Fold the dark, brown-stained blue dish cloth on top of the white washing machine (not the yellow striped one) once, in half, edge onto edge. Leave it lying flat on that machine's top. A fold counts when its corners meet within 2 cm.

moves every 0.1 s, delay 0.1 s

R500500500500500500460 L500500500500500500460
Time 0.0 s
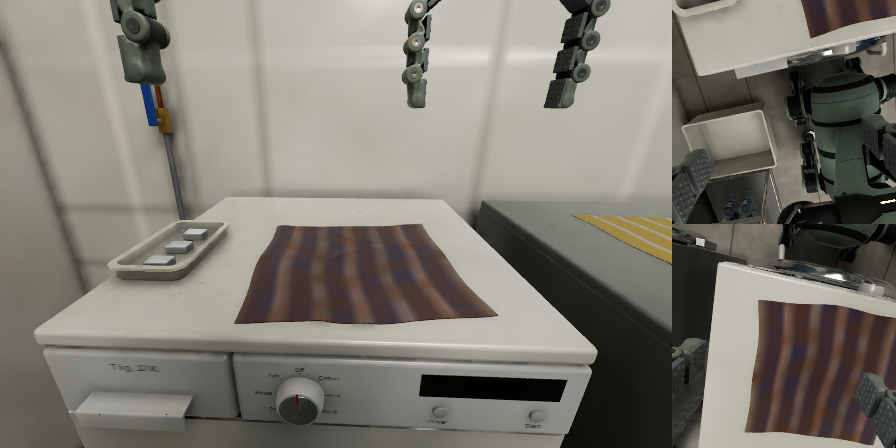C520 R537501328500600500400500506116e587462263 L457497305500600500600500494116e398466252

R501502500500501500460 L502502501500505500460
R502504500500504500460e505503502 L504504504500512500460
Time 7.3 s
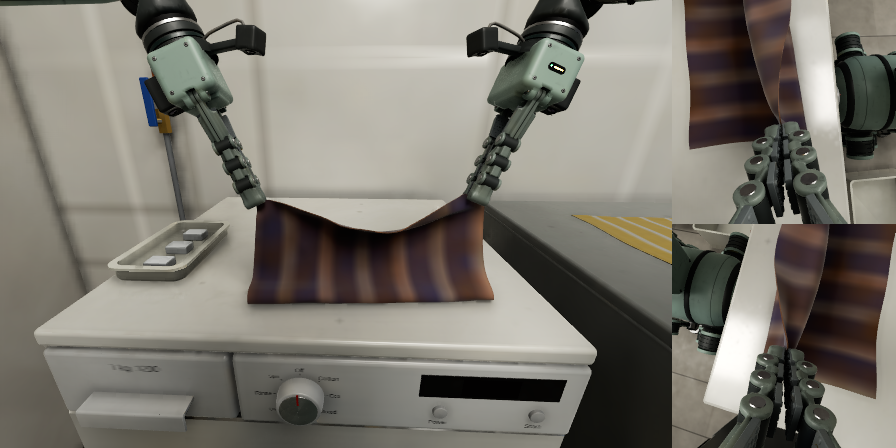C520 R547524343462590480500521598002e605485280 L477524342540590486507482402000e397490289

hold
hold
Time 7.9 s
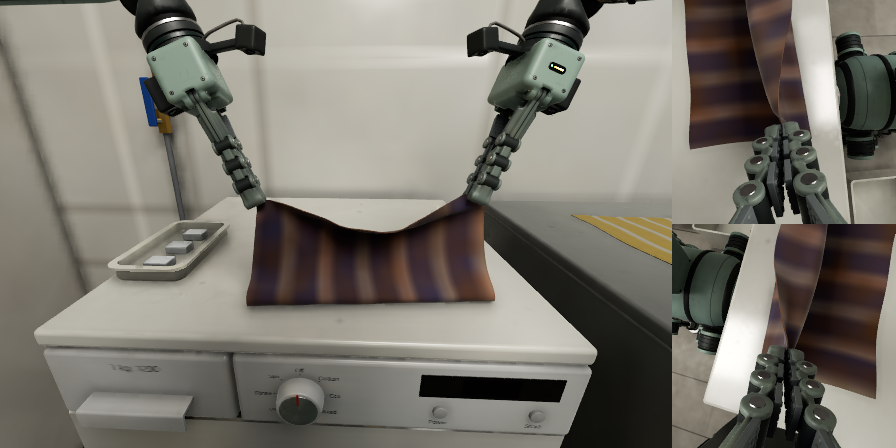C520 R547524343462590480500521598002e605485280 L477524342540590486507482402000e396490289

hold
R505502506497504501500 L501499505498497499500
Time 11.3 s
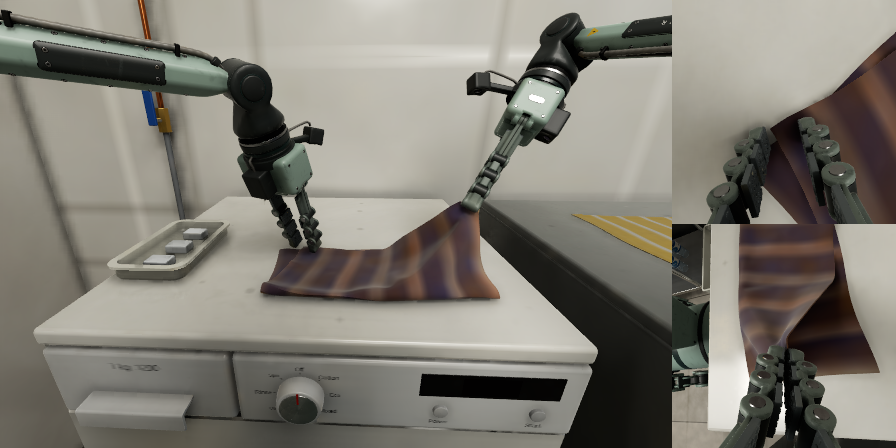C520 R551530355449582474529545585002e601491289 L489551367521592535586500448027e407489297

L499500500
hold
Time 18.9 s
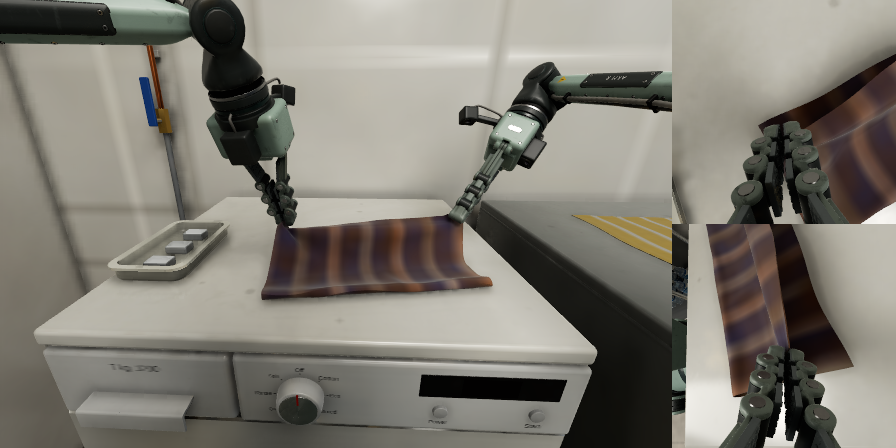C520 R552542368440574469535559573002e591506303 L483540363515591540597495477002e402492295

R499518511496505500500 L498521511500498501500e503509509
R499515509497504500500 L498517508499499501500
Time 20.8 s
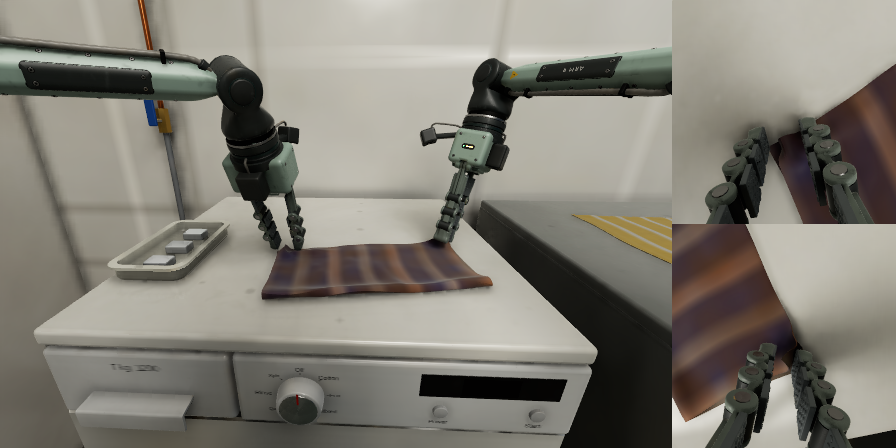C520 R550549372480597490561520576016e589494298 L482550368512591539598496480028e403495298

R498505499508500485500 L498499500
R499507500507500485500e497494498 L498498500
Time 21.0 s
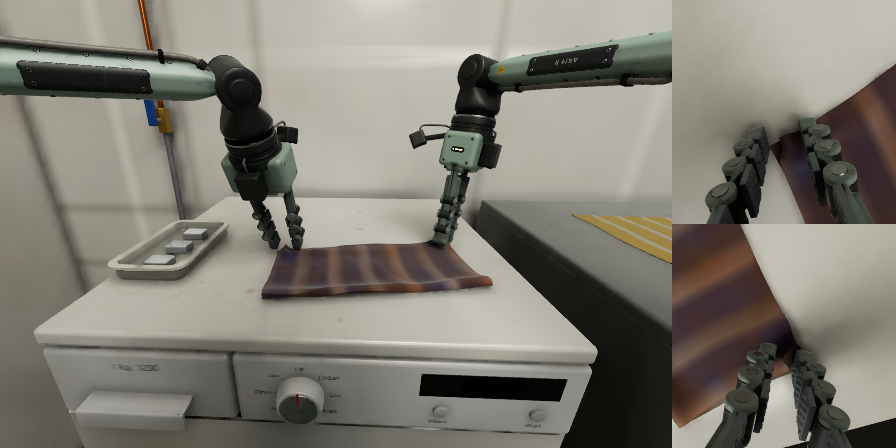C520 R549550372489599495563511577016e589492297 L481550368512591539598496480028e403495298

R504504506505500491500e498501502 L497496499
R510502512e498506505 L496495499
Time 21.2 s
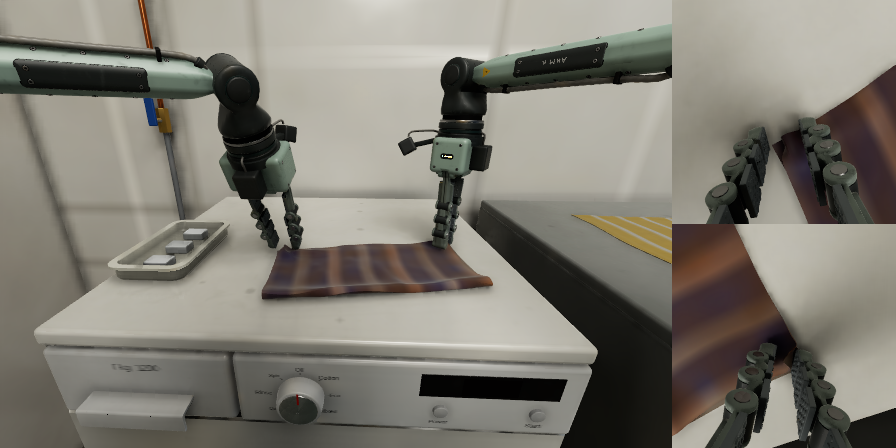C520 R549551372499600500563501578016e588491297 L481550368512591539598496480028e402495298

R514500515 L495493500
R514498515500500500500 L493490500
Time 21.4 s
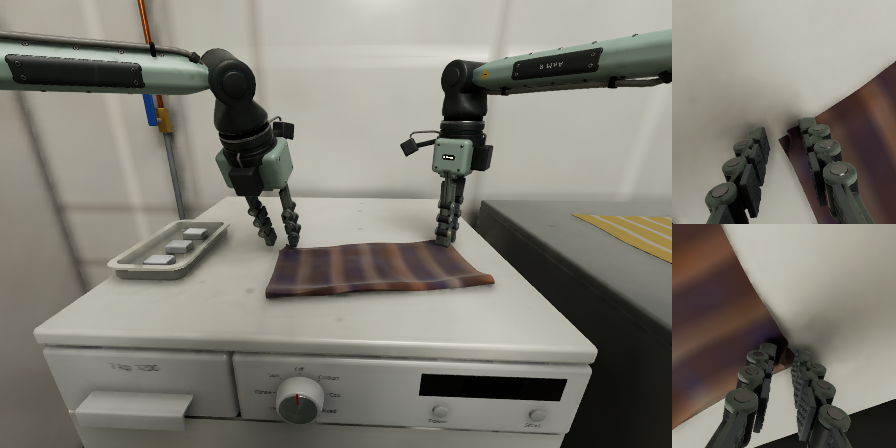C520 R552551375500600500563500577016e588492297 L480548368512591539598496480028e402495297

R512490513 L492484498
R509478511 L491477495
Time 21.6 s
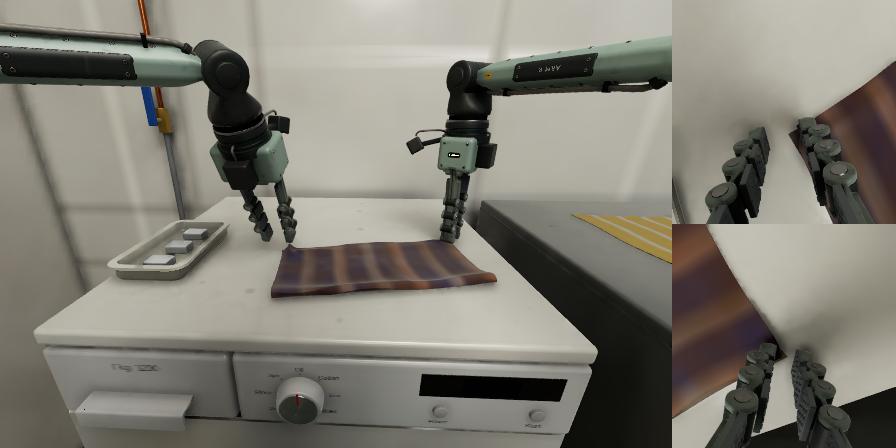C520 R556549379500600500563500577016e586494300 L478544367512591539598496480028e400493295

R507469506 L490471492500501500500
R507466500 L489468490500502500500
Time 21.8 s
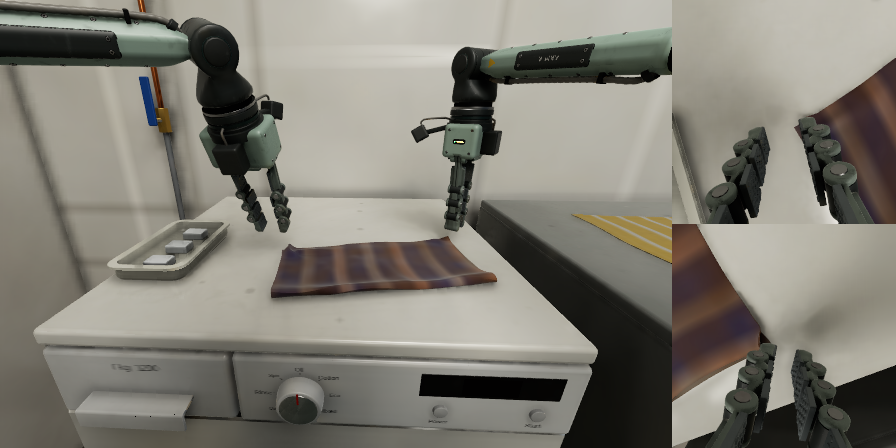C520 R558543381500600500563500577016e583493300 L475538366512591539598496479028e399492293

R508465495 L489470488500503500500e492496489
R507465492 L491472486500505500500e492498490
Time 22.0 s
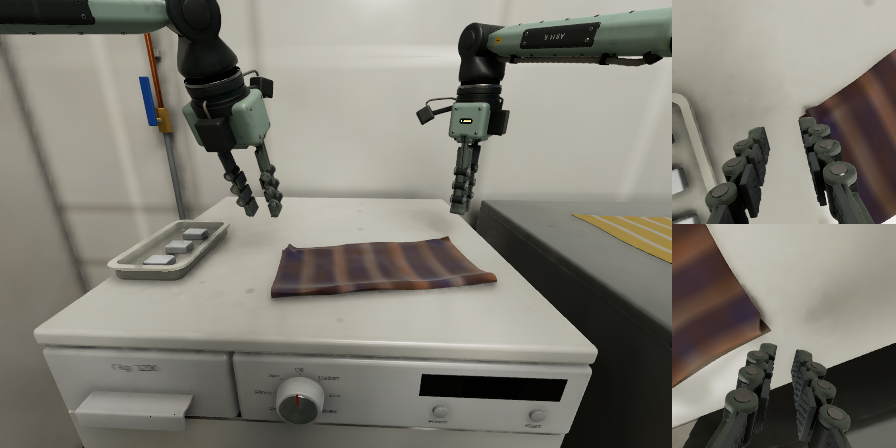C520 R559535380500600500563500577016e582491299 L473531363513591539597496477028e397491290

R506468490 L492476486500506500500e493497491
R505474490 L494481488500505500500e494497492
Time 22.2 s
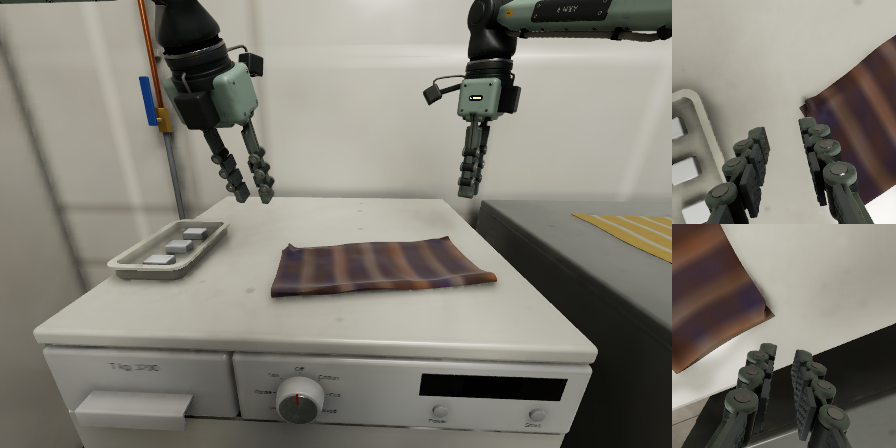C520 R560529378500600500563500578016e581489299 L471526360515591539596496473028e396490289

R503486494 L497489493500503500500e497498496
L499497498
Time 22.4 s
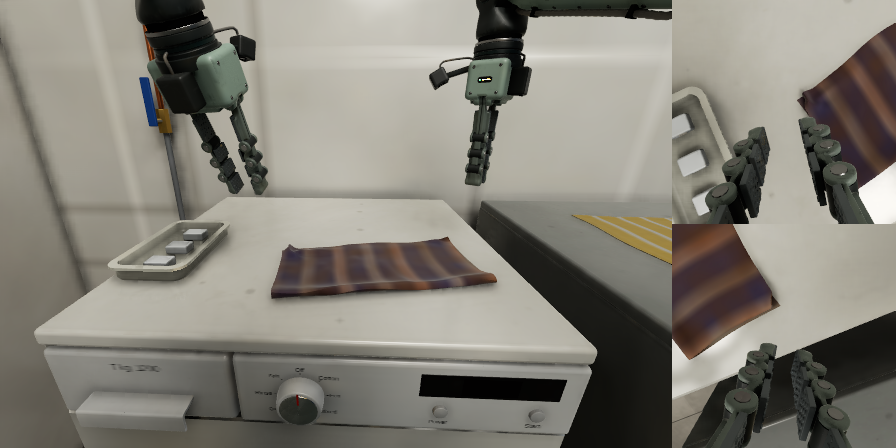C520 R561524376500600501563500577016e582487297 L470523358516591538595496470028e394490287

hold
hold
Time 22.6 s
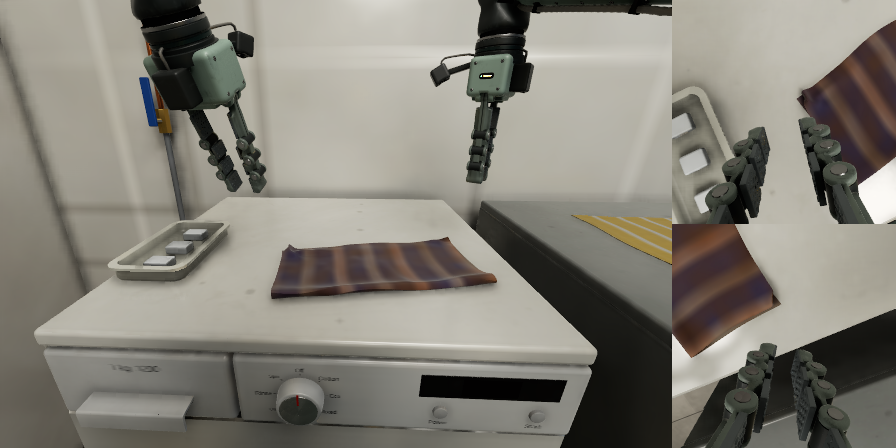C520 R561524376500600500563500577016e582487297 L470523358516591538595496469028e394490286

R500500500
hold
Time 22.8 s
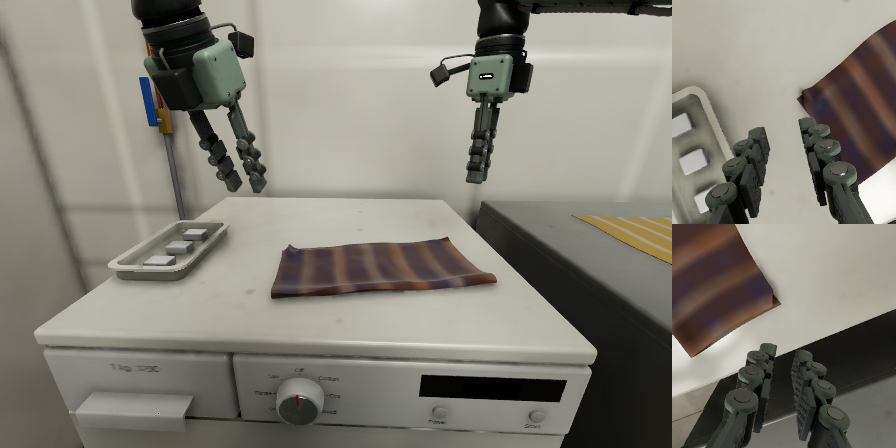C520 R561524376500600500563500577016e581487297 L470523358516591538595496469028e394490287

R500500500
hold
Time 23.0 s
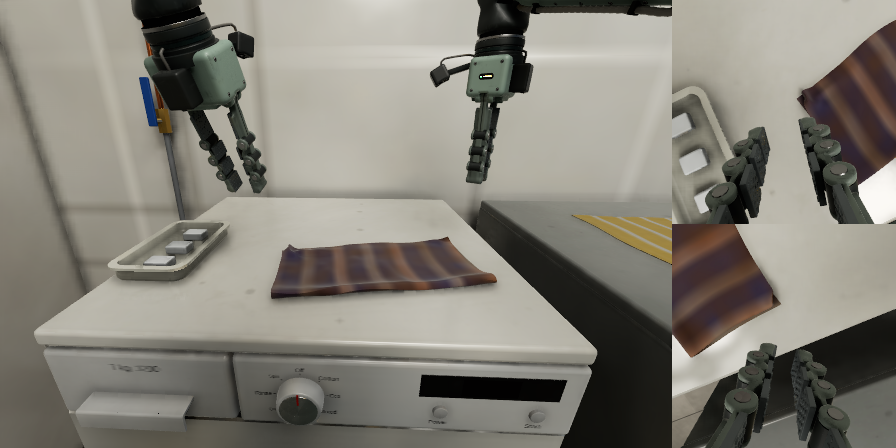C520 R561524376500600500563500577016e581487297 L470523358516591538595496470028e394490287

hold
hold
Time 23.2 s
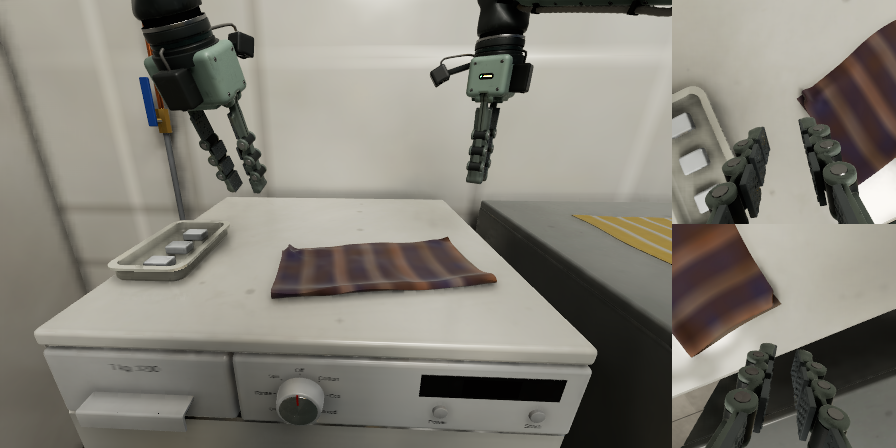C520 R561524376500600500563500577016e581487297 L470523358516591538595496470028e394490287

hold
hold
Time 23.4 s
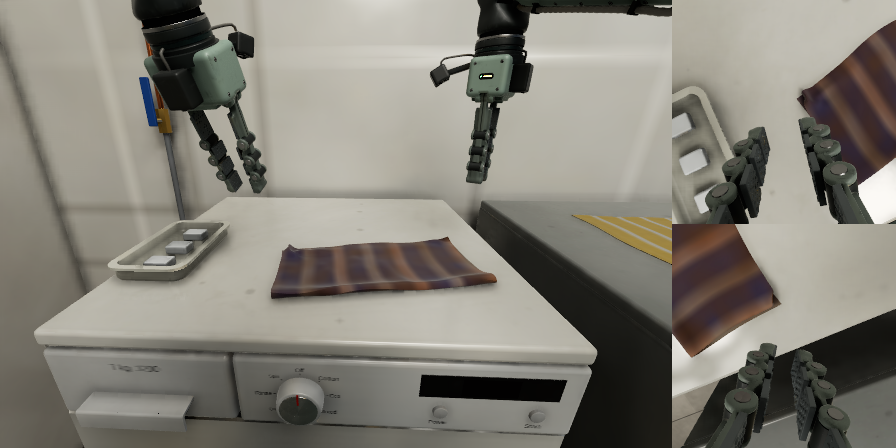C520 R561524376500600500563500577016e581487297 L470523358516591538595496470028e394490287

done
